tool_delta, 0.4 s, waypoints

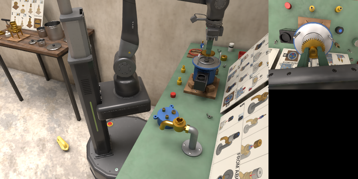R 328 477 893, 0 100 0, 24 0 97, 21. Base. Camera 1459, -4 61 79, 100 6 0

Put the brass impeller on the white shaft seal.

R500500511500500500489 B500500500
